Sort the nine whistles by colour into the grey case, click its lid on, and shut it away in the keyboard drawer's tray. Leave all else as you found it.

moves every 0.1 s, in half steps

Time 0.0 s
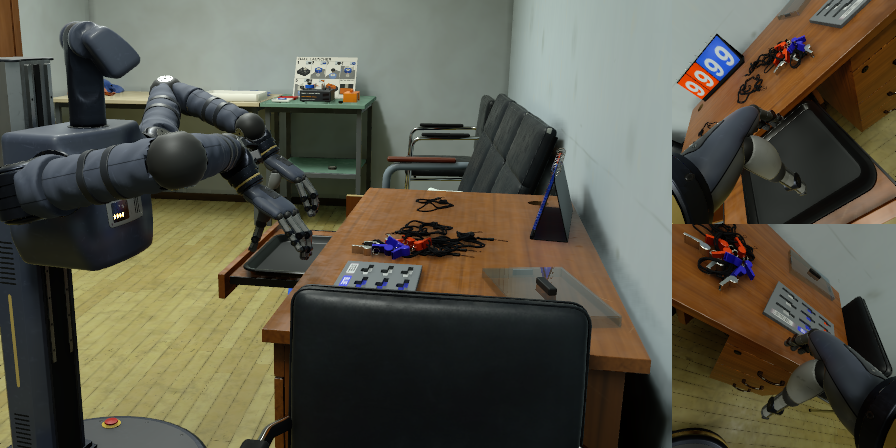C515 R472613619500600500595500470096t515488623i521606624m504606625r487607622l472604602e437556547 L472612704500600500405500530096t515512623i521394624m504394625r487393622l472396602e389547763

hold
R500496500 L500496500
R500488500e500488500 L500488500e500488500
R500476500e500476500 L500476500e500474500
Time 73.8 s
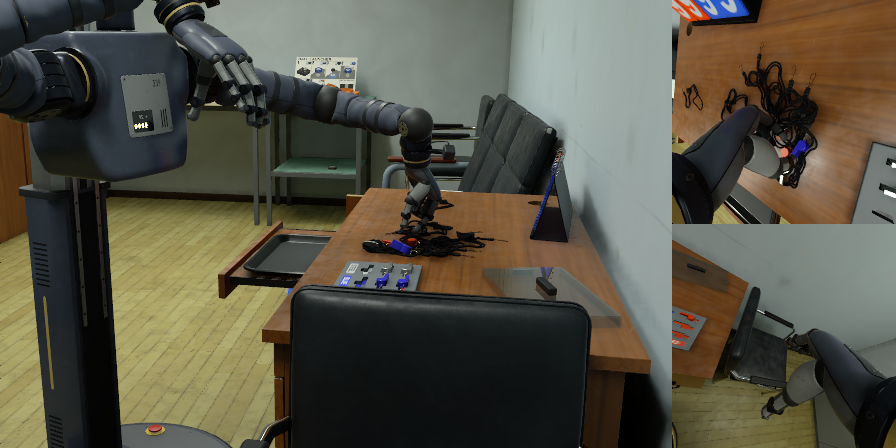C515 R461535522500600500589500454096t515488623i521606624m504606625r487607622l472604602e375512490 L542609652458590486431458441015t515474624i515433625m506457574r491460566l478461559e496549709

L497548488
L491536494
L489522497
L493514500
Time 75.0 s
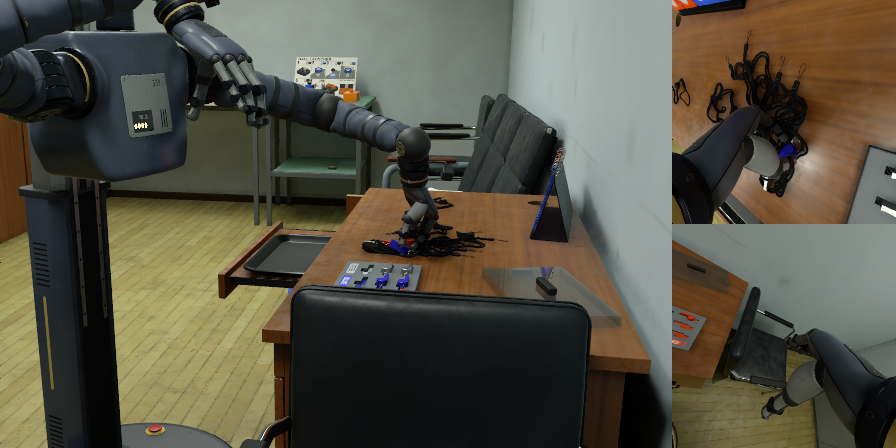C515 R461535522500600500589500454096t515488623i521606624m504606625r487607622l472604602e375512490 L541618650459590486431459440012t515473624i515435625m506457574r491460566l478461559e496553707

Lt500496500i501504500
Lt500501500i500503501
Lt500497499i500502499
Lt501491498i501506498m500500497r499500498l501500498
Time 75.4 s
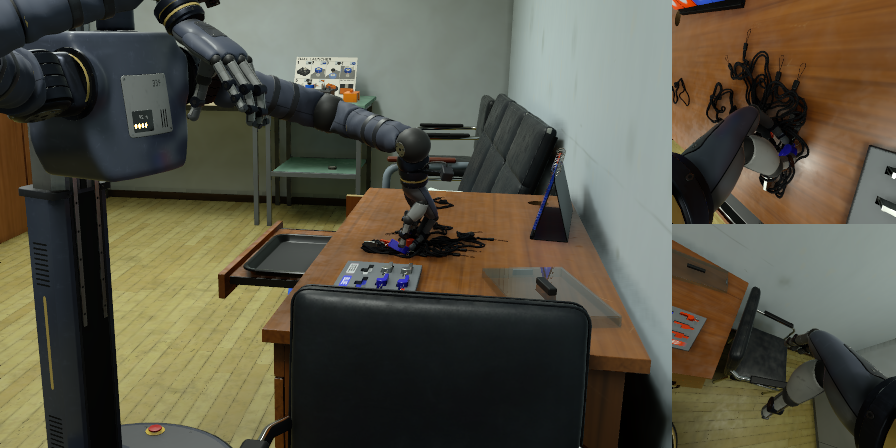C515 R461535522500600500589500454096t515488623i521606624m504606625r487607622l472604602e375512490 L541618650458590486431459440008t515472624i516440625m506457574r491460566l478461559e496553707

Lt501490498i501506498r500500497
Lm500500497r500500497l501500497
L499490503m500500497r500500497
L500476504m500500497r500500497l500500498
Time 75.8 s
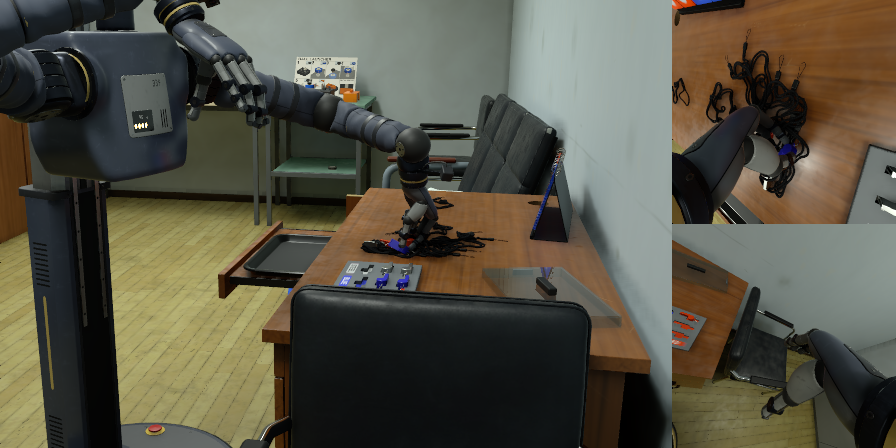C515 R461535522500600500589500454096t515488623i521606624m504606625r487607622l472604602e375512490 L540618650458590486432458440006t515470624i516440625m507456571r490460563l479461557e496553707

L505458508499502498500m500500497r500500497l500500498
L507444515499504498500
L505444516497506499500m500500497r500499498l500499498
L503452517
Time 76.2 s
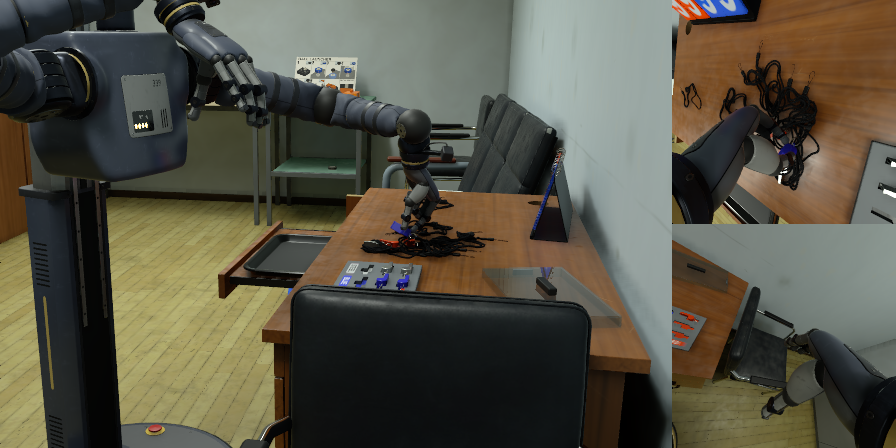C515 R461535522500600500589500454096t515488623i521606624m504606625r487607622l472604602e375512490 L542607653459590486430458442006t515469624i516440625m507456567r491460560l479460554e496549710

L502470511500504500500
Lm500499498r499499499l500499499
hold
hold
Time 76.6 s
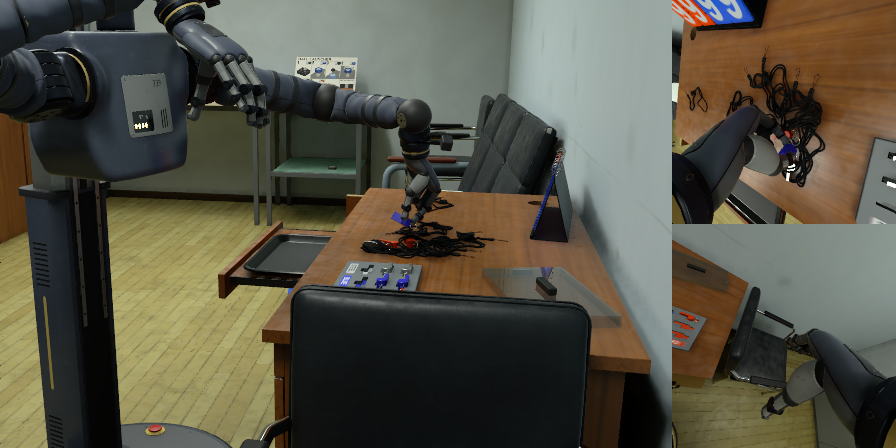C515 R461535522500600500589500454096t515488623i521606624m504606625r487607622l472604602e375512490 L542604654458590486429459444007t515469624i516440625m507455564r490459558l478459552e495548711

hold
L494498487497506495500
L487498472494514487500
L478498457493524481500
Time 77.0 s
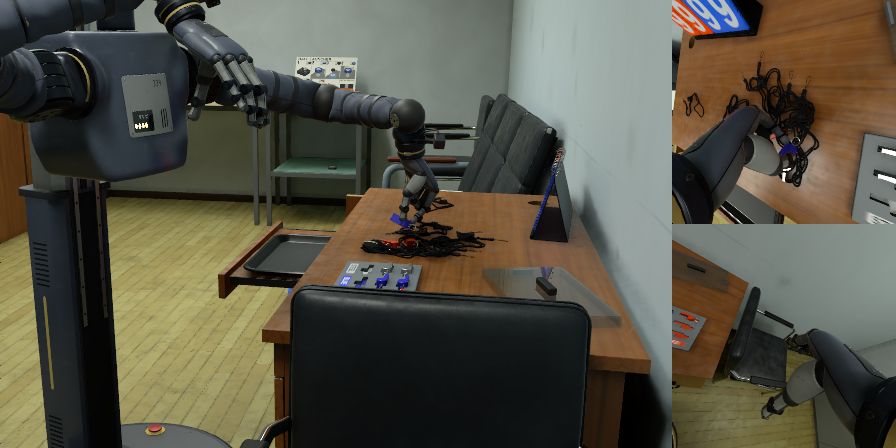C515 R461535522500600500589500454096t515488623i521606624m504606625r487607622l472604602e375512490 L540603650463592487422462450007t515469624i516440625m507455564r490459558l478459552e495548712

L470500445491534475500
L463500429490544469500e495500508
L455500417491552463500
L450500409492558460500
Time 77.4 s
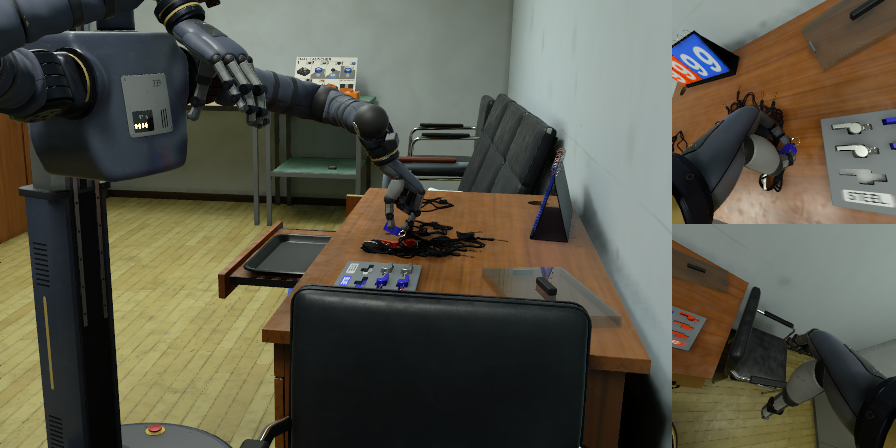C515 R461535522500600500589500454096t515488623i521606624m504606625r487607622l472604602e375512490 L533604635483598490403481482006t515469624i516440625m507455564r490459558l478459552e494549713

L446500406495562458500
L447500404499564458500
L447500401505564459500t500496499r500499499
L447500401509562461500t500498500e520522445
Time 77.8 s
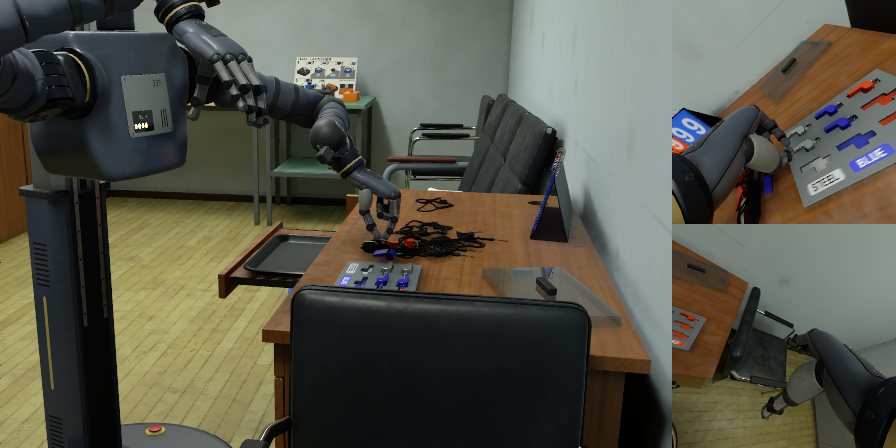C515 R461535522500600500589500454096t515488623i521606624m504606625r487607622l472604602e375512490 L522604614509599494405511529000t516462623i517446624m507455564r490458558l478459552e496554707

L450500406512558462500t499501502i499499502m499501510r500501508l501502507e520516442
L457506416513552468500t499501502
L461516430512542474500t499499501i500501501r500501507
L469532446508528483500t500495500i501505500
